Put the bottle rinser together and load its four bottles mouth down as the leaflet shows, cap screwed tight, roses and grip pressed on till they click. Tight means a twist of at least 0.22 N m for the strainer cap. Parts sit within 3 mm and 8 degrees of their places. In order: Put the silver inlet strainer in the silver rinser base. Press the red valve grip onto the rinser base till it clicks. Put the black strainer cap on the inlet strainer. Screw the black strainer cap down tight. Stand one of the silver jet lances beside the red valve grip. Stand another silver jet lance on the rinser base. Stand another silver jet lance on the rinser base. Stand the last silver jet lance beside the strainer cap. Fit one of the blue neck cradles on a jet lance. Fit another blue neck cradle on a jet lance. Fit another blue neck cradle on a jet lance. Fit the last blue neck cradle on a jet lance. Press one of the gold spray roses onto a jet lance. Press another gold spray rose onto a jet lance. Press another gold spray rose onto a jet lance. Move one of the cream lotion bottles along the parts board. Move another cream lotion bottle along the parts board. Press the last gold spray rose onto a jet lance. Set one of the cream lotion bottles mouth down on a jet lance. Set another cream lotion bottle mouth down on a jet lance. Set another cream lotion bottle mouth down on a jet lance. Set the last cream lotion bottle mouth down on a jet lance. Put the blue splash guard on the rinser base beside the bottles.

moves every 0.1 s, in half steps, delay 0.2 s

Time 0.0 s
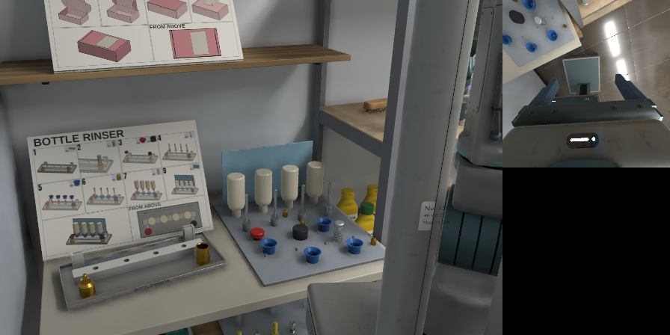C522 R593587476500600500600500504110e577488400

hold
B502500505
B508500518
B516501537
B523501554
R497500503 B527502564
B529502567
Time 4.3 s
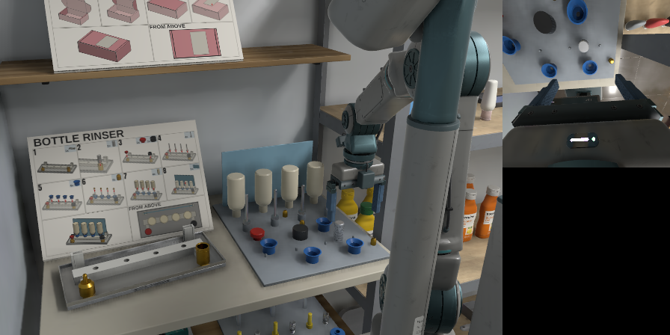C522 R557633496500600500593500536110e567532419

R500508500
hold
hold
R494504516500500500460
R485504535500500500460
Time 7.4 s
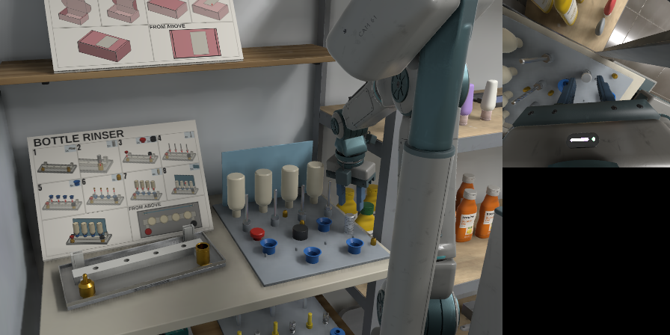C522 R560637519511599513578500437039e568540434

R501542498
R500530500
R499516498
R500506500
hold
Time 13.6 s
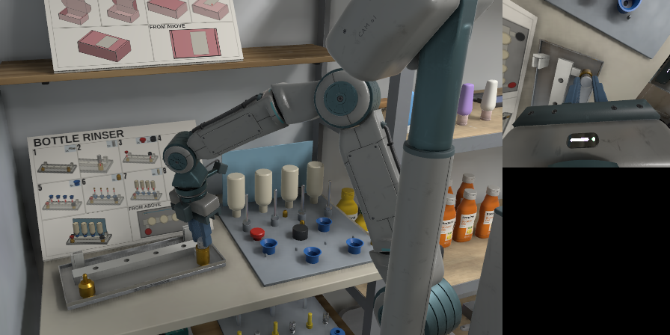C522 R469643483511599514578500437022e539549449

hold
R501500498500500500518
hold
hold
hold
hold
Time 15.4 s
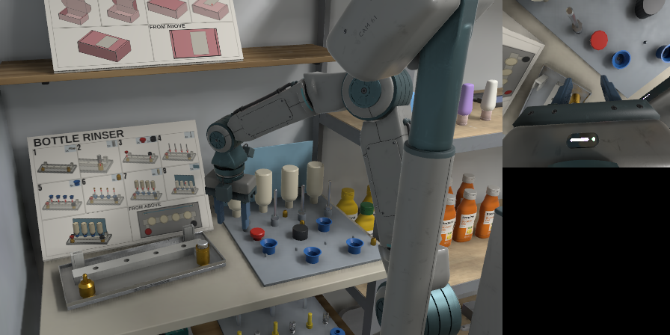C522 R488639500503600507593500464054e553546450

R536522531494482502500
R519512515498490501500
hold
hold
hold
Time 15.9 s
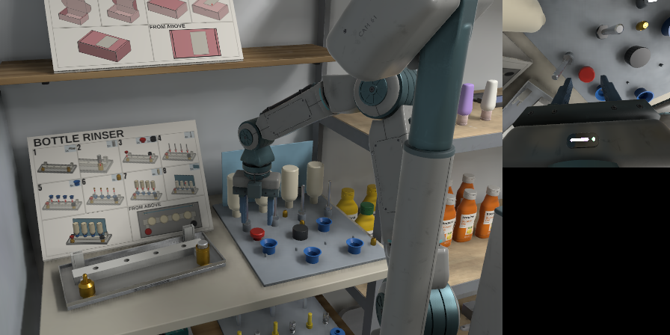C522 R501645511500600500599500484054e559548457

hold
R500524500
R498546499
R498552499
R500538500
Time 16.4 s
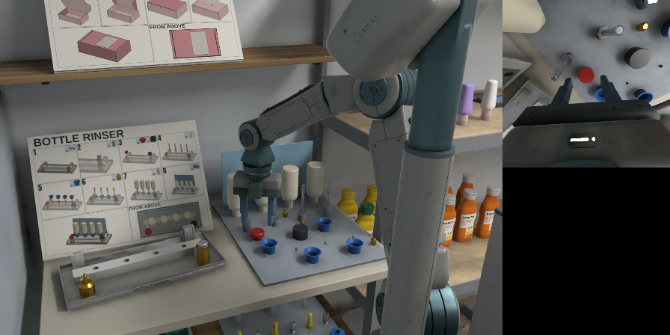C522 R501646511500600500599500484054e558549457

R500520500
hold
hold
hold
hold
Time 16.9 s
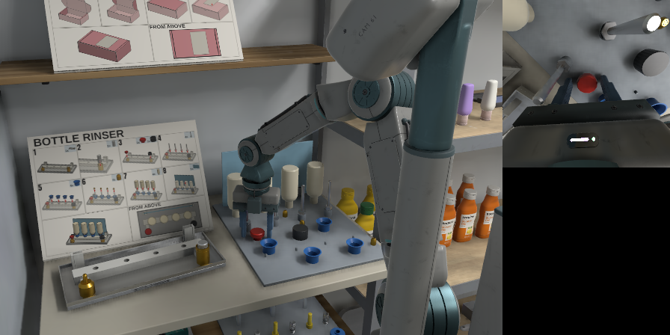C522 R500654511500600500599500484054e557551461

R500500500500500500460
R500500500500500500460
R500500500500500500463
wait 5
R498480499
R492462494
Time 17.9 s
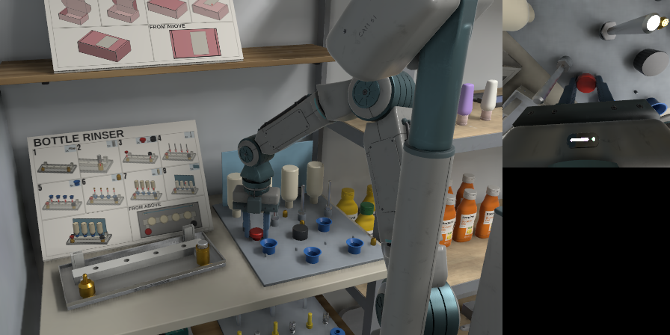C522 R500654511500600500599500484036e557551461

R475458484
R453464474
R431462461
R417456451
R410454447e470504496
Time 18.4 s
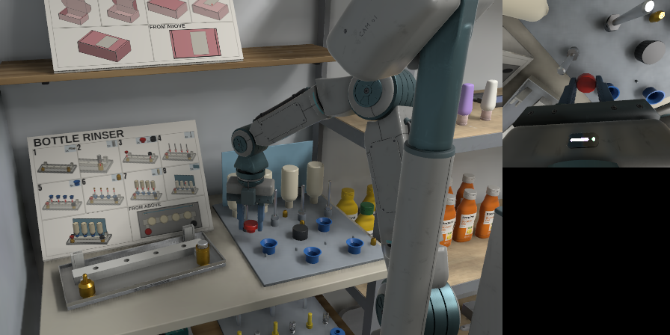C522 R495647508500600500599500484036e556549457

R408458447
R406466448
R403472444
R403480444
R401488445
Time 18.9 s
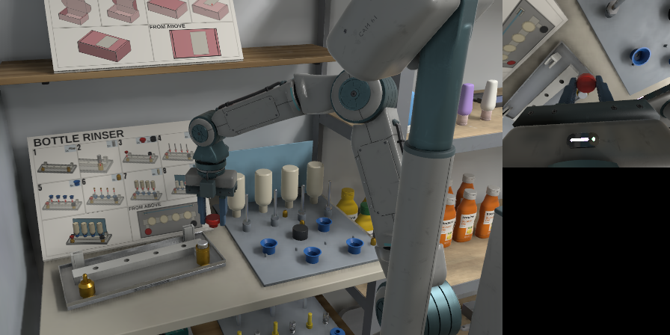C522 R472636494500600500599500484036e546550456

R399492444
R401494443
R403496444
R407500443e429542497
R411504442e429542493
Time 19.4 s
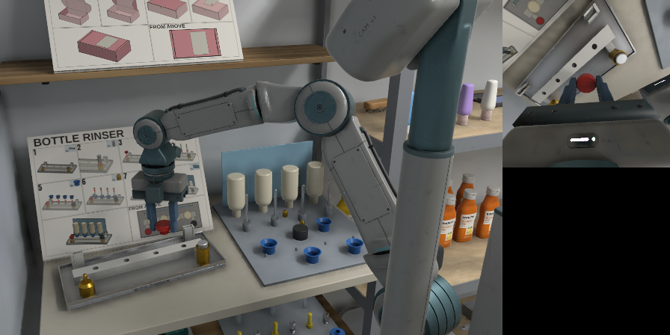C522 R446632479501600500599499484036e529557456

R417508441e432542486
R421510441
R428514444
R436514450
R446514457
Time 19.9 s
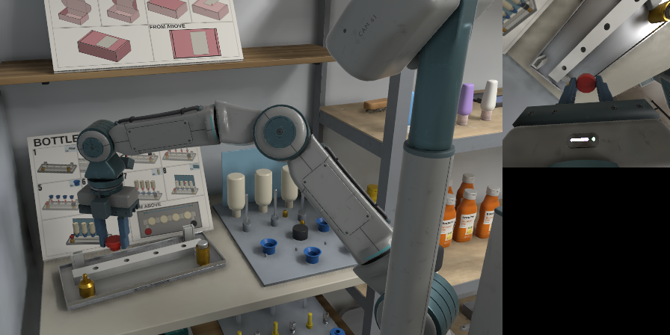C522 R423633463501600500599499484036e510569453

R465518472
R481522485
R495516495
hold
hold
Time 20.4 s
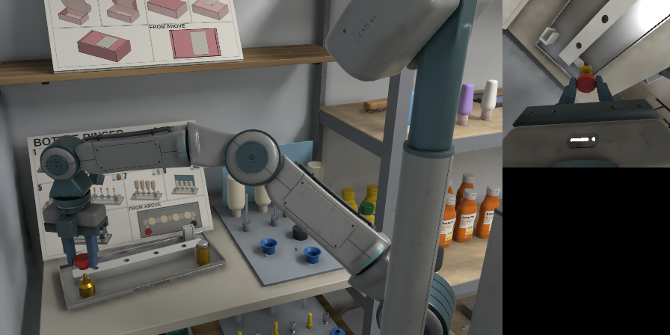C522 R411638454500600500599500484036e499577448

hold
hold
R500502500
R500506500
R500512500
R500512500
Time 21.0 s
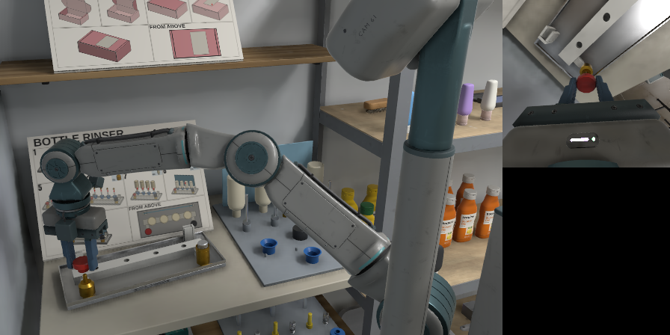C522 R411639454500600500599500484036e499577448

R501512502
R501510502
R502512501
R502512499
R500512500
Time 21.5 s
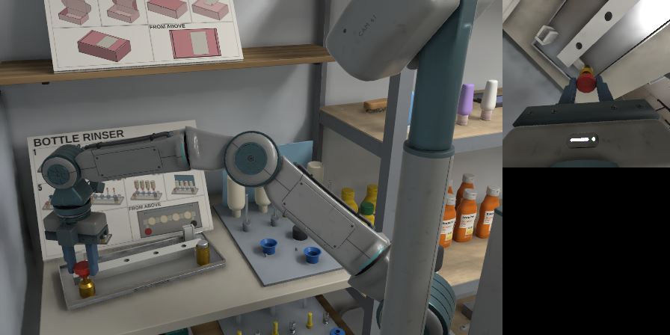C522 R411642454500600500599500484036e499578449

R500510500
R500512500
R500512500
hold
hold
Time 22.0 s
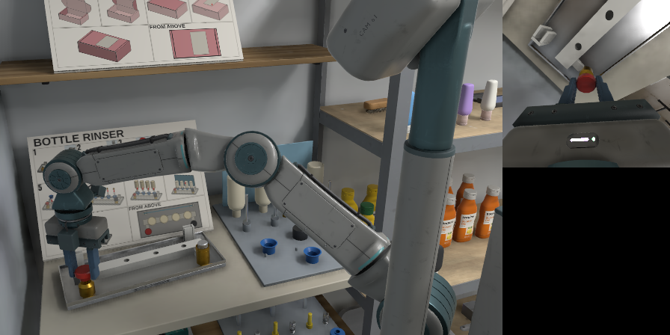C522 R411644454500600500599500484036e499578449

R499504498
R499498498
R499496498
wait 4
R500500500
hold
hold
hold
R500500500500500500518
hold
hold
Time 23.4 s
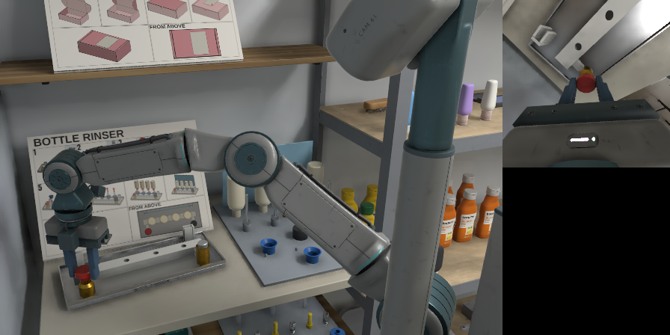C522 R411644454500600500599500484036e499578449

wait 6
R502498501
hold
hold
hold
R502476501500500500505
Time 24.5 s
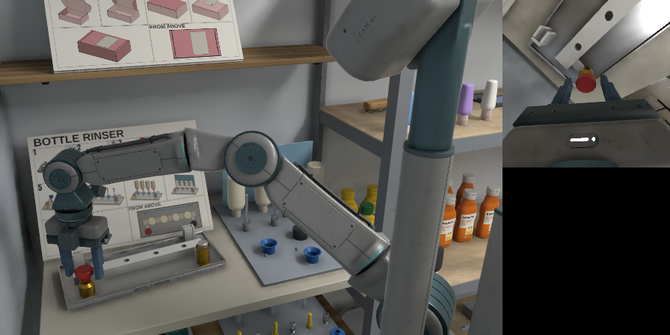C522 R412644454500600500599500484054e499578449

R507456504
R520452513500498500500
R538466525500496500497
R565474540500494500500
R585476551500492500500
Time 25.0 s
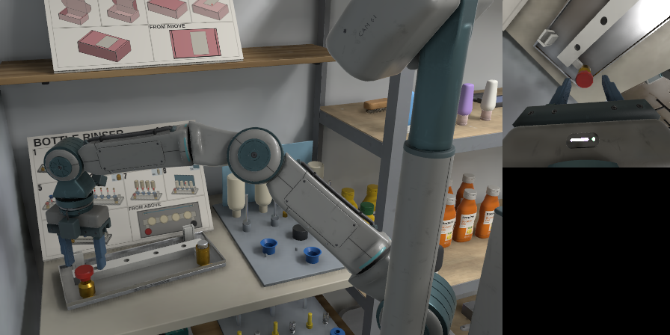C522 R413637455500600500599500484059e501575449

R599482555500490500500
R601490556500490500500e590446522
R603496556500488500500
R603500556498488499500
R604500552499488498500
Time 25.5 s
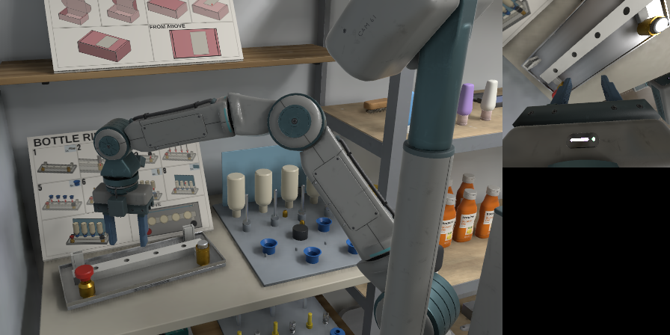C522 R435633468499600500600501492056e521561454

R603500554499488498500
R603500554500488500500
R603500554500488500500
R605500553499488498500
R603500554499488498500e559482487
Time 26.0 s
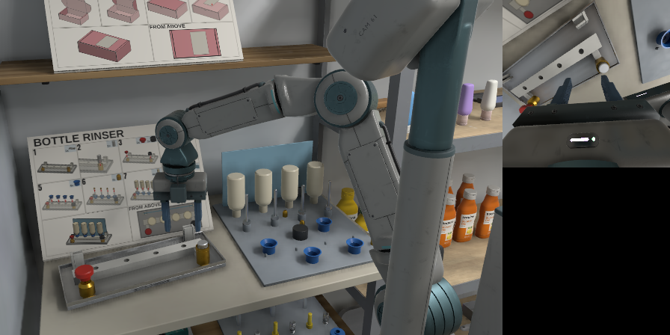C522 R462633483499600500600501503056e542550453

R603502554499488498500
R604504552500486500500
R603510550500486500500
R605518549499486498500
R604526545499484498500
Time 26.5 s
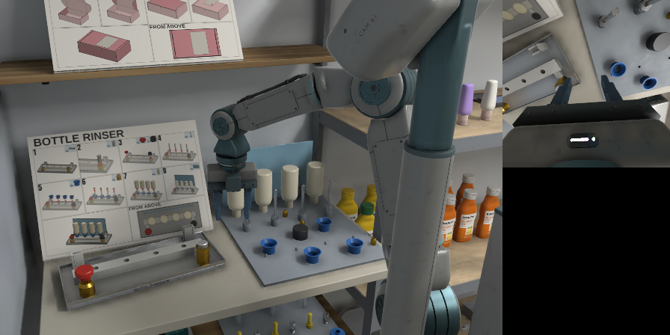C522 R489633497499600500599501515056e557545449

R603530541500484500500
R603532539502484499500
R596532537502484499500
R577526530499486498500
R556518522499492498500
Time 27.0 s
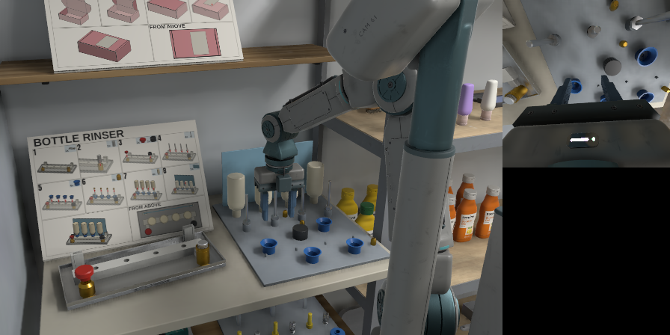C522 R516640509500600500596501529056e565544447

R528510511500496500500
hold
hold
R500500500
hold
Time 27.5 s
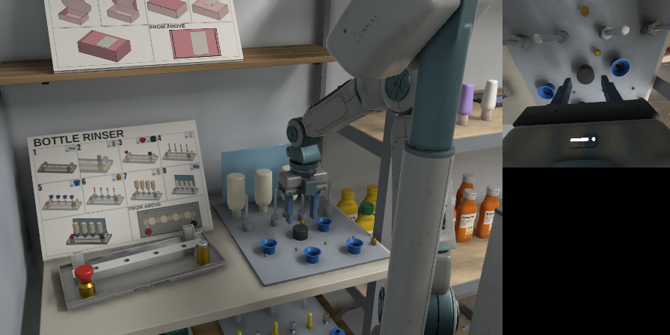C522 R528644514499600500593501536056e569544448

hold
R498524499e506506515
R498548499
R498554499
R499540498
R500522500
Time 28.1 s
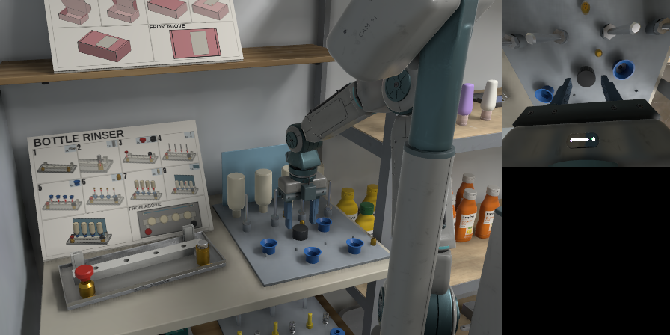C522 R528649514500600500593500536056e569545451

hold
hold
hold
hold
R500500500500500500460
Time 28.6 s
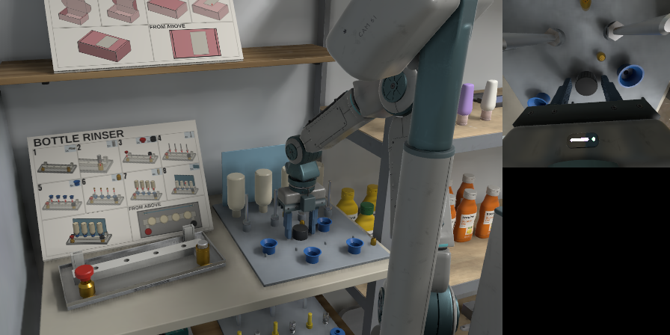C522 R528655514500600500593500536056e569547454

R500500500500500500460
R500500500500500500460
R500500500500500500490
R500500500500500500490
R500500500500500500490
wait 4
R498482499
R493464498
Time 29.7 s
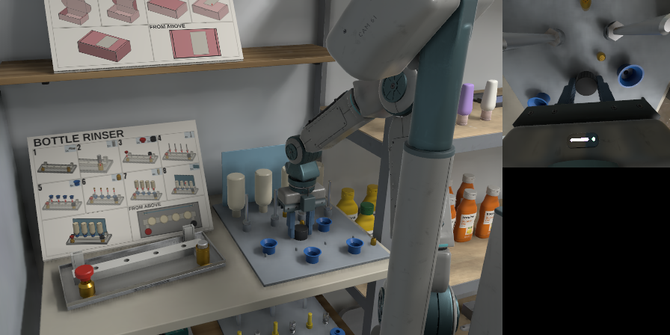C522 R528655514500600500593500536038e569547454

R477462494500498500500
R457470489500496500500
R434472479500492500500
R417468470500490500500
R406468462500490500500
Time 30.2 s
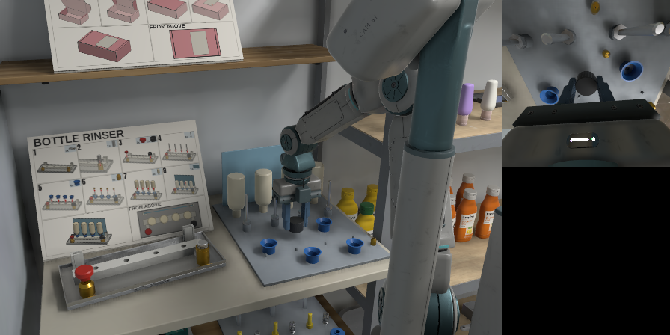C522 R523648513500600500593500537038e568545451

R406470454500488500500
R409474449500486500500
R412476446500486500500e478502502
R413480444500486500500
R414482445500486500500
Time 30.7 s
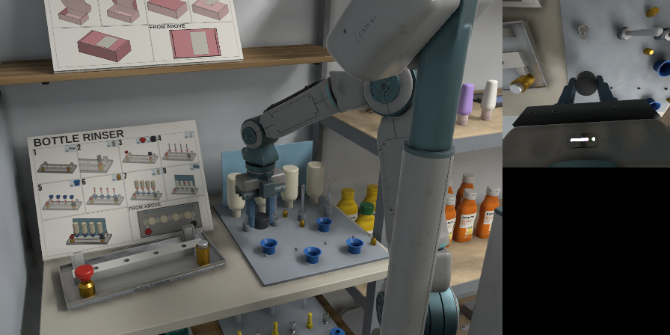C522 R500640502500600500589500547038e560545449

R413486450498488501500
R418492459499490502500
R430498466501492502500
R444502472500494500500
R467512485
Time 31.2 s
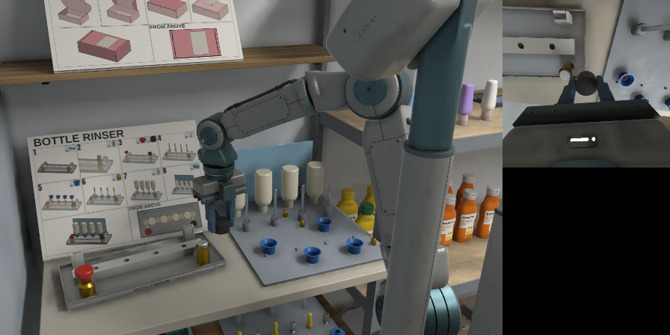C522 R478636488500600500583500556038e552547452

R484520494
R495514497
hold
hold
hold
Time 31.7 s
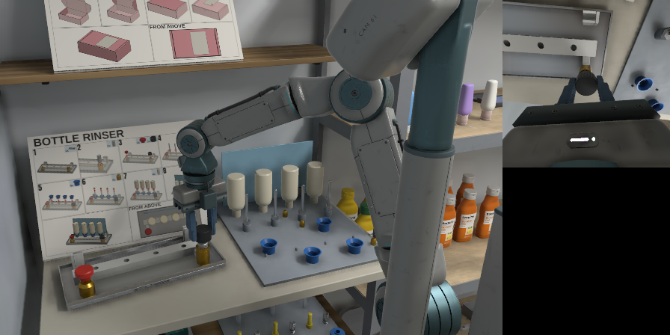C522 R469639484500600500581500558038e547550455

hold
R500504500
R500508500
R500510500
R498510499
R498512499
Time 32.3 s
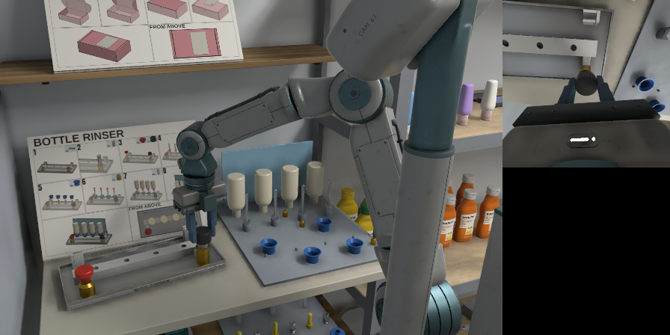C522 R469640484500600500581500558038e546550455

R499512498
R500510500
R500510500
R500512500
R500510500
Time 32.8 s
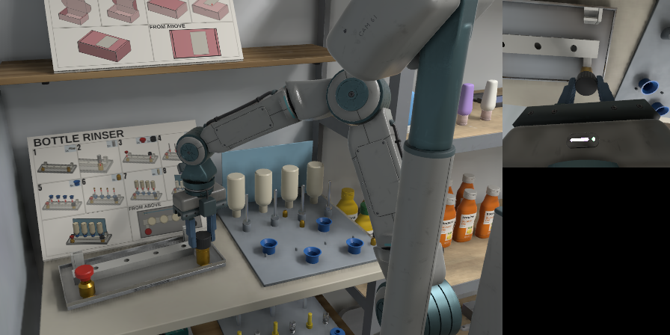C522 R469643484500600500581500558038e546551456

hold
R500500500
hold
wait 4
R500500500500512500500
R500500500500546500500
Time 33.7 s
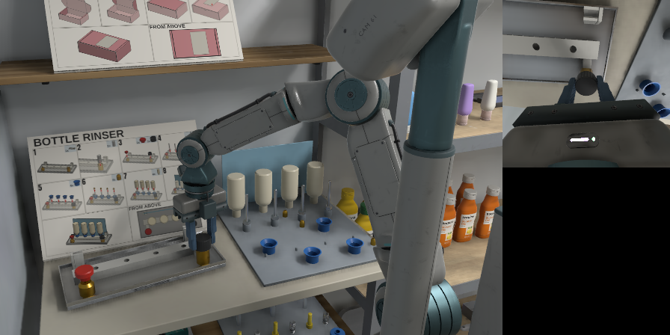C522 R469644484500600500581500558038e545551457

R500502500500580500500
R500504500502596499500
R500504500502600499500
R500502500500600500500
R500502500502598499500
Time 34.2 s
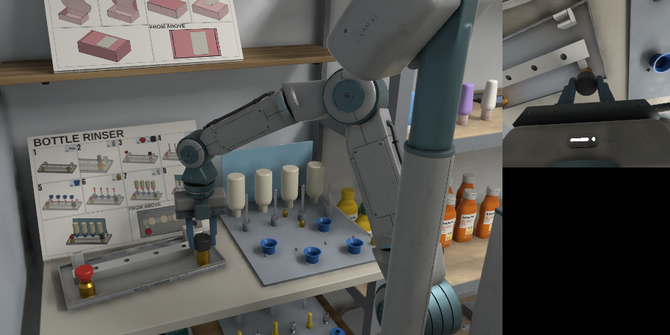C522 R469644484500600500599500513038e543550453

R500502500502598499500
R498502501500598500500
R498502501500598500500
R498502501502598499500
R498502501502600499500
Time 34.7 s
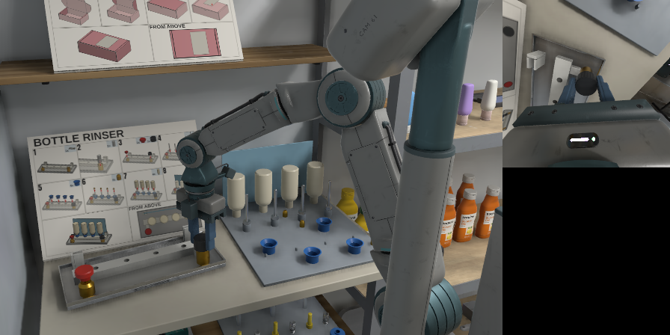C522 R469644484500600499572499431038e540549448

R498502501502600499500
R498502501502574499500
R498502501502534499500
hold
hold
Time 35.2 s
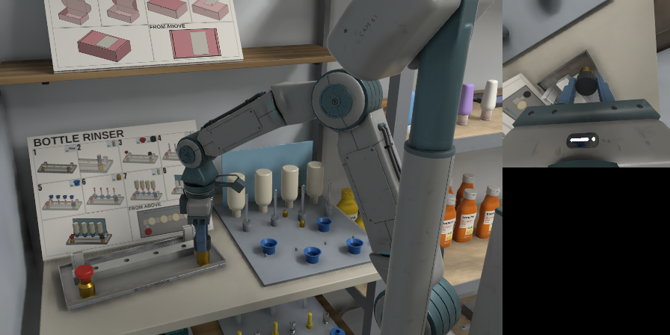C522 R469644483500600499496499400038e538548444

R498500501500500500515
R498498501502492499510
R499498502502454499500
R500500500500412500500
R501502502500392500500
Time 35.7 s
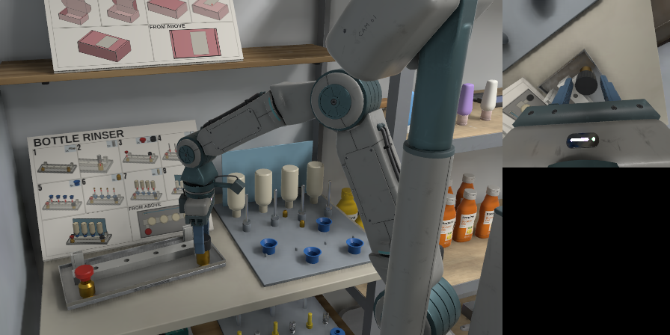C522 R469644483500600499494499400048e538548444

R500500500500388500500
R500498500500388500500
R500500500498388501500
R502500499498388501500
R500500500498390501500e515504525
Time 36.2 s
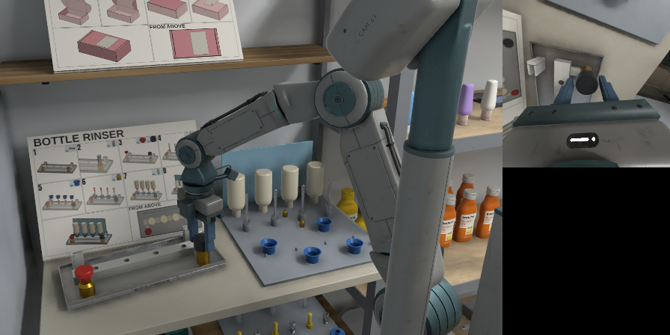C522 R469644483500600500575500434048e540548447

R500500500500390500500
R501500502501388502500
R499500498499388502500
R500500500498388501500
R500502500500388500500e515512529
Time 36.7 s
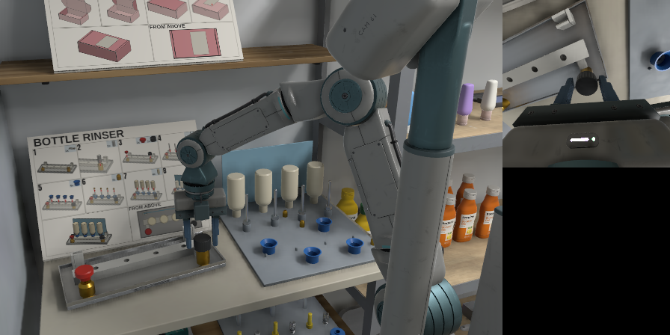C522 R469644484500600499596501530048e543549453

R500500500500388500500
R502500499500390500500
R500500500500390500500
R500500500500388500500
R500500500498388501500e517520539
